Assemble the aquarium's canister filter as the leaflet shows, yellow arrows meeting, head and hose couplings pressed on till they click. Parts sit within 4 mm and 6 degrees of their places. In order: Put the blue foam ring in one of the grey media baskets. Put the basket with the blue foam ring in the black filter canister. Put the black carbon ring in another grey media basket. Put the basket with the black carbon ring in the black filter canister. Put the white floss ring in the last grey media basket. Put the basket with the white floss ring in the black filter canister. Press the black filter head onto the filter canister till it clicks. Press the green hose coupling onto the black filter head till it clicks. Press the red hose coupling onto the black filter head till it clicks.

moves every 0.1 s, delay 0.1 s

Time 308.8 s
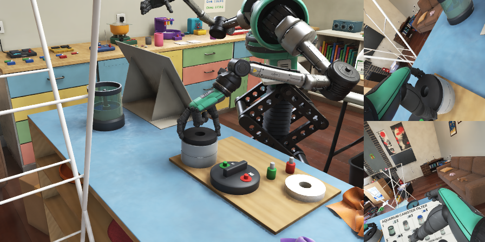C523 R470530636507551414402488485096t515488623i521606624m504606625r487607622l472604602e547561719 L509604480500599484599503515096t515508624i525397625m506397626r490457556l478459551e615571502

Lt500505499i499498500m500497500r500501501l500501501
L500498500501500500500i499497499r500501502l501503503
L499494498505501499500t500503500m501499500r500502506l500502505
L499490496509501499500i500499500r500501504
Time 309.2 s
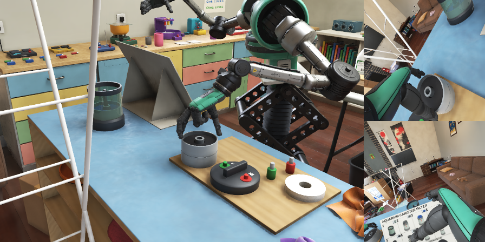C523 R470530636507551414402488485096t515488623i521606624m504606625r487607622l472604602e547561719 L509604480500599485599503515096t514513623i524396625m506394625r490458557l479461553e614570501

L499492497l500500503
L500497499503500500500r500502503
Lr500502503l501500502
Lr500501503
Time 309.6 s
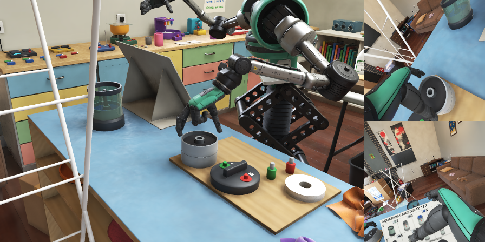C523 R470530636507551414402488485096t515488623i521606624m504606625r487607622l472604602e547561719 L508602479500600493599501514096t514513623i524394624m507394626r490460562l478461557e613570500

Lt501497501i500506501m500503500r500499503l501500503
L500501499t501492502i500511501m500508500l500500502
L500503499t500488502i500514501m500511500
L500504499t500488501i500512500m500511500
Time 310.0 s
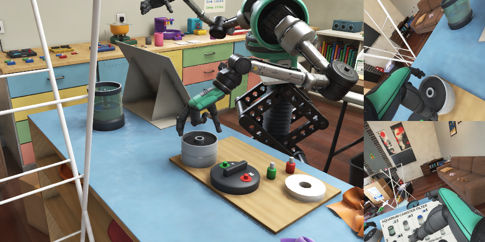C523 R470530636507551414402488485096t515488623i521606624m504606625r487607622l472604602e547561719 L508602479500600493599501514091t515507624i524403625m506399626r490460566l479461559e613570500

L500504499t500489500i500512500m500512500
L500504499t500491500i500511500m500512500
L500505500t500491500i500512500m500512500
L500504500t500491500i500505500m500512500
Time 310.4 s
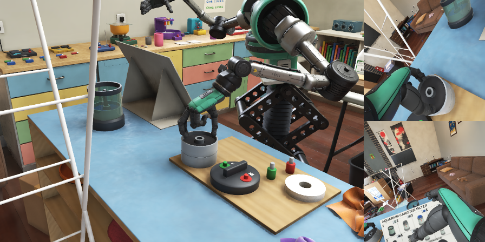C523 R470530636507551414402488485096t515488623i521606624m504606625r487607622l472604602e547561719 L508603478500600493599501514065t515495625i524417626m506413626r490460566l478461560e613570501

L500504500t500492500i500505500m500505500
L500504499t500492500i500503500m500506500
L501504500t500500499i500504499m500502499
L501504500t500495499i500505499m500506499r500500498l501500498
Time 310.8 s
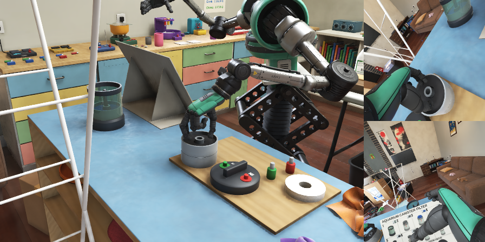C523 R470530636507551414402488485096t515488623i521606624m504606625r487607622l472604602e547561719 L508606478500600493599501514044t515484625i524425626m506424626r490460566l478461560e613571501

L500504500t500497500i500501500m500501500r500500501l501500500
L500503500t500496500m500501500r500500501
Lt500499500i500498500m500499500r500500501l500500501
Li500499500m500499500
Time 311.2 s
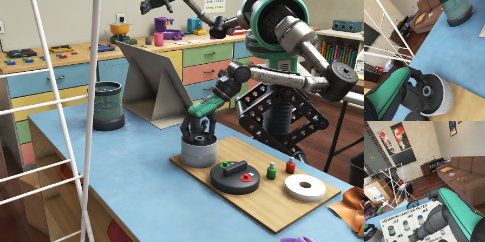C523 R470530636507551414402488485096t515488623i521606624m504606625r487607622l472604602e547561719 L508607478500600493599501514039t515481625i524427625m506427625r490460566l479461559e613571501

Li500499500
Lt500497500i500502500m500502500
L500500500t500495500i500504500m500504500
L500501500i500504500m500504500
Lt500496500i500504500m500504500
Lt500496500i500504500m500504500
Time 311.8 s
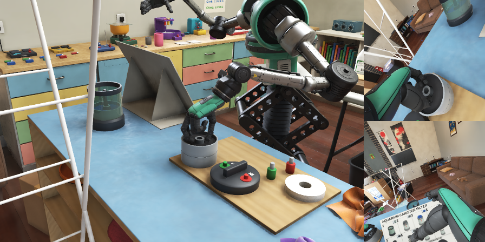C523 R470530636507551414402488485096t515488623i521606624m504606625r487607622l472604602e547561719 L508607478500600493599501514032t515476624i524430625m506429625r490460566l479461560e614571501

Li500504500m500504500
Lt500496500i500504500m500504500
Lt500496500i500504500m500504500
Lt499500500i500502500m500505500
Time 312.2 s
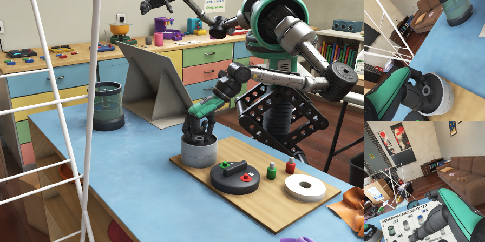C523 R470530636507551414402488485096t515488623i521606624m504606625r487607622l472604602e547561719 L508607478500600493599501514024t515473625i524435625m506435625r490460566l479461560e613571501

Lt500496499m500501500
Lt501487497i499506499m500505498r500499498l500500498
Lt501482495i499508498m500507497r500500497l501500497
L499497500500501500500t501487497i499506498m500505498r500500497
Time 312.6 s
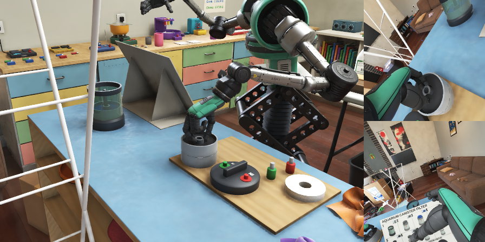C523 R470530636507551414402488485096t515488623i521606624m504606625r487607622l472604602e547561719 L508607478500600493599501514018t515469624i524436625m507437625r490459564l479461558e613571501

L492486501500502500500i499507498m499506498r500500497l501499497
L482473503500504500500r500500497e483490484
L470467511500505500500t502487496r500500497l500500498e473484477
L462468518500506500500t502486496r500500497l500500498
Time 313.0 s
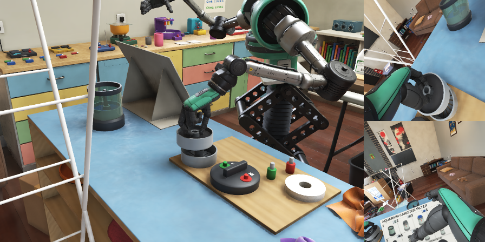C523 R470530636507551414402488485096t515488623i521606624m504606625r487607622l472604602e547560719 L502599480500600493600501509019t515470624i524436626m506437625r490460561l479460555e607567496

L457472524500507500500t502484495i498509497l500500498
L457476527500508500500t502482494i498511497m500507497r500499497l500499498
L457479530500508500500t502481494m500508497l500499498
L457481532500507500500
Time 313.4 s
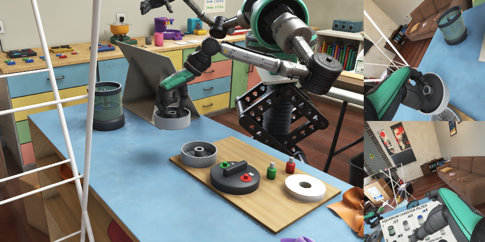C523 R470530636507551414402488485096t515488623i521606624m504606625r487607622l472604602e547560719 L484589491500600493600500499019t515470624i524435626m506437625r490459558l479460552e590558487

L457482533500507501500i498512496r500499499l500499499
L458483534501507501500
L458484535501507501500
L457485536501507501500r499499499
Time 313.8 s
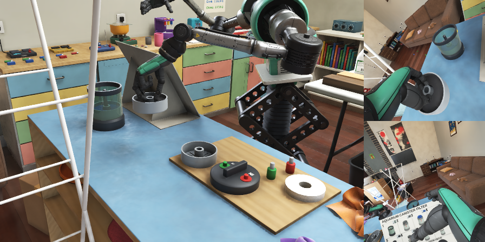C523 R470530636507551414402488485096t515488623i521606624m504606625r487607622l472604602e547560719 L468583503500600493599499490019t515470624i524435626m506437625r490458557l478459551e576545483

L457486536500507501500e452441510
L458487536500508501500e452452518
L459488539501508501500
L459488539501507501500
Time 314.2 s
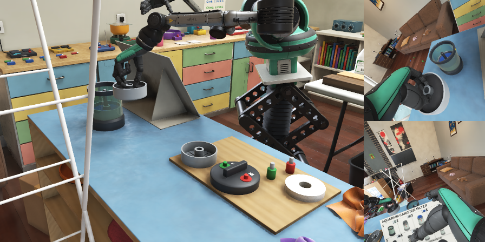C523 R470530636507551414402488485096t515488623i521606624m504606625r487607622l472604602e547561719 L449576520499600493598499478019t515470624i524435626m506437625r490458556l478459551e552518489

L459490540501507501500
L459493541501507501500
L461495543501507501500
L465498543501507501500
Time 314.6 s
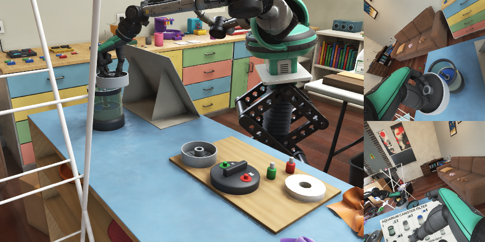C523 R470530636507551414402488485096t515488623i521606624m504606625r487607622l472604602e547561719 L434573535499600494595499470019t515470624i524435626m506437625r490458556l478459551e538511500

L478504536501506501500
L491508527501505501500
L499505514
hold
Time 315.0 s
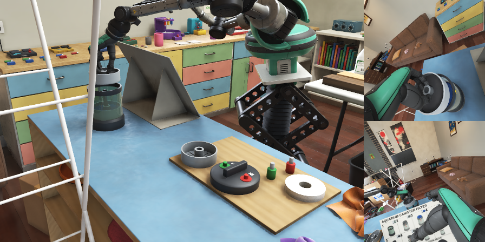C523 R469530636507551414402488485096t515488623i521606624m504606625r487607622l472604602e547561719 L426575549498600495593500462019t515470624i524435626m506437625r490458556l478459551e526511511

L501500500
hold
L499501500i498511497
L497508501501500500500
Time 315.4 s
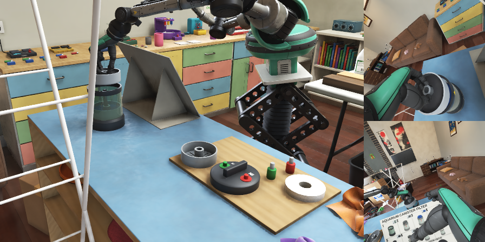C523 R470530636507551414402488485096t515488623i521606624m504606625r487607622l472604602e547561719 L427576549498600495593500462019t515470624i524435626m506437625r490458556l478459551e527511511

L495515502502500500500
L496518501502500500500
L498516500
L500518500
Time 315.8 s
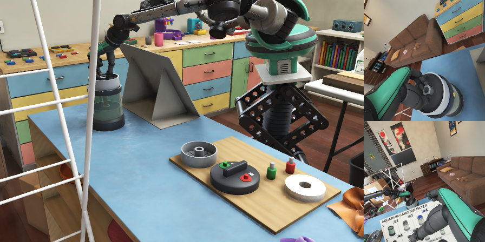C523 R469530636507551414402489485096t515488623i521606624m504606625r487607622l472604602e547561719 L425582550498600497593501462019t515470624i524435626m506437625r490458556l478459551e524514512

L501521500
L501527499
L501530499
L500527500
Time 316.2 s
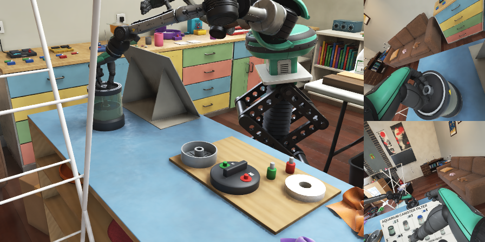C523 R470530636507551414402488485096t515488623i521606624m504606625r487607622l472604602e547561719 L425593550498600497593501462019t515470624i524435626m506437625r490458556l478459551e523518512

L500519500
L500509500
hold
hold
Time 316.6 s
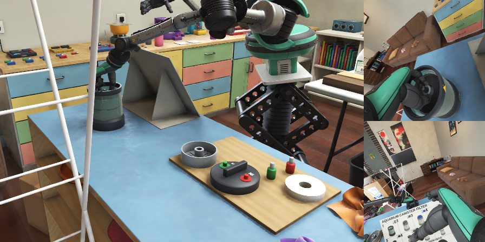C523 R470530636507551414402488485096t515488623i521606624m504606625r487607622l472604602e547561719 L425598550498600497593501462019t515470624i524435626m506437625r490458556l478459551e522521513

L501500500t501486496i499508498m500506498
L501501500t500495499i500503499m500502499
L500501500t500501500i500499500m500499500
Lt500501500m500499500
L500500500t500501500i499498500m500498500
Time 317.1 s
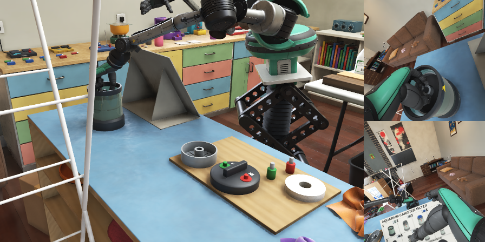C523 R470530636507551414402488485096t515488623i521606624m504606625r487607622l472604602e547561719 L425599550498600497593501462022t515472625i524434626m505436625r490458556l478459551e522521513

L500497500t500502500i500498500m500498500
L500482500t500505500i500495500m500494500r500501501l500501501
L501465499r501503503l500501504
L503456491498499502500i500498500r500502506l500501503
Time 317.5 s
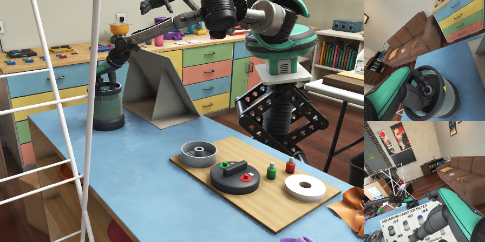C523 R469530636507551414402489485096t515488623i521606624m504606625r487607622l472604602e547561719 L425595550498600497593501462030t515476625i524430626m506432625r490458557l478459552e523518512

L507456481496498505500m501499500l501501506
L519465470494497507500r500500503
L532476464494497508500r500500502l501501504
L540486462494497508500r500500502
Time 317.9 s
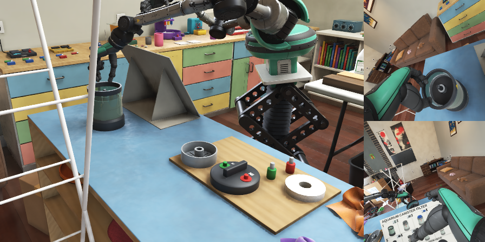C523 R469530636507551414402488485096t515488623i521606624m504606625r487607622l472604602e547561719 L430579540490599491593506465033t515478625i524429626m506429626r490460563l479460558e535510502

L544491462494497507500r500500502
L545495463494497507500r500500502
L545497465495496507500
L545500467495496506500
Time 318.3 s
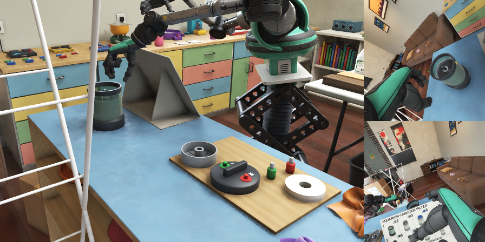C523 R470530636507551414402488485096t515488623i521606624m504606625r487607622l472604602e547561719 L447575524478596482594515468033t515478625i524429626m507429626r490460565l479461559e558520487

L545501468496497505500e555587485
L545502468496497505500e552589501
L546503465496496504500e554576512
L547504466496496504500
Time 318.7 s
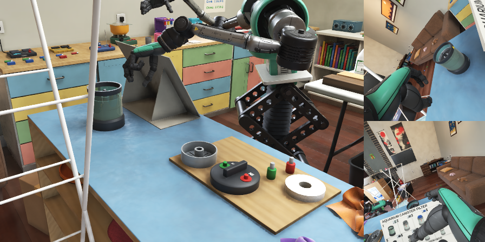C523 R470530636507551414402488485096t515488623i521606624m504606625r487607622l472604602e547561719 L465574511470593477593523472033t515478625i524429626m507429626r490460565l479461559e581555485

L548505465497496503500
L549506464497496502500
L548507464498497501500
L548507464499497500500
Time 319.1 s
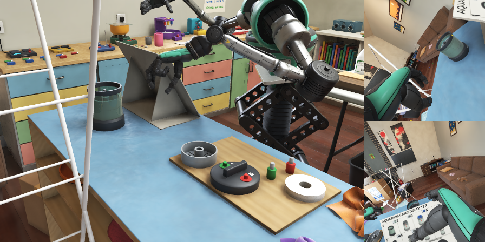C523 R470530636507551414402488485096t515488623i521606624m504606625r487607622l472604602e547561719 L481576499467590473593527475033t515478625i524429626m507429626r490460565l479461559e597569493

L548507465500496500500e541512529
L548509466500496499500
L548510467501497498500
L548512467502497497500
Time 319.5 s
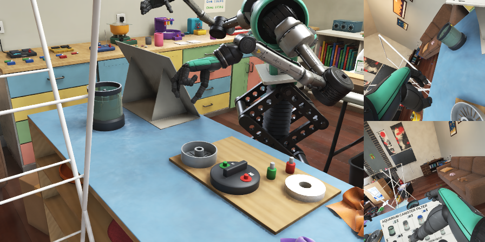C523 R470530636507551414402488485096t515488623i521606624m504606625r487607622l472604602e547560719 L503579483467590471594528480033t515478625i524429626m507429626r490460565l479461559e617577508

L548512466502496497500
L548513466503496496500
L548513468504497495500
L547514469504497495500
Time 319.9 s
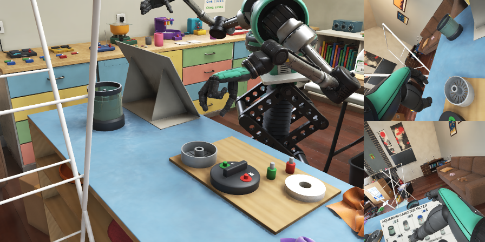C523 R470530636507551414402488485096t515488623i521606624m504606625r487607622l472604602e547560719 L520583471471592472596526485033t515478625i524429626m507429626r490460565l479461559e624577516

L546515470504496495500
L546516471504496494500
L545517472505496493500
L545519472505497492500
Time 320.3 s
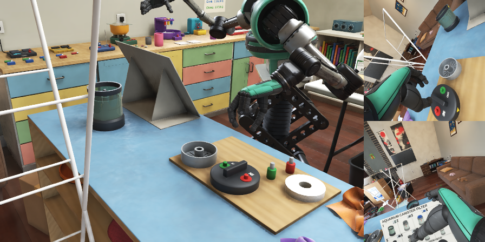C523 R470530636507551414402488485096t515488623i521606624m504606625r487607622l472604602e547560719 L542591458480595477598519492033t515478625i524429626m507429626r490460565l479461559e630575520

L545520472505497492500
L544521473505496492500
L542522475505496492500
L535519481504497493500e504490495
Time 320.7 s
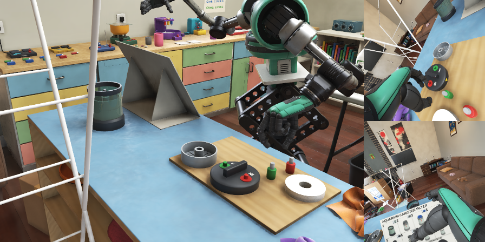C523 R470530636507551414402488485096t515488623i521606624m504606625r487607622l472604602e547560719 L561599446492598484600508498033t515478625i524429626m507429626r490460565l479461559e631572519

L526514487503498495500
L514508493502499497500
hold
hold
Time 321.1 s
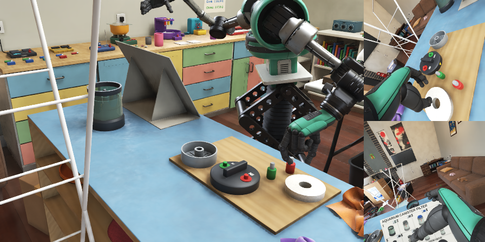C523 R470530636507551414402488485096t515488623i521606624m504606625r487607622l472604602e547561719 L570605442497599488600503500033t515478625i524429626m507429626r490460565l479461559e632570517

hold
L503502497t500504500i500496500m500496500
L506504494t500509500i500491500m500490500
L507507493t500514500i500486500m500485500
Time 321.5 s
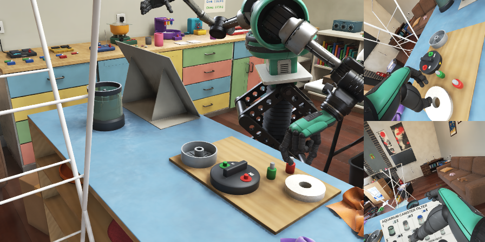C523 R470530636507551414402488485096t515488623i521606624m504606625r487607622l472604602e547561719 L571605441498599488600502500038t515480625i524427626m507427626r490460565l479461559e632570517

L506508493t500517500i500484500m500483500
L505510495t500518500i500483500m500483500
L504510496t501518500i499486500m500483500
L504511497t501515498i500488499m500485500
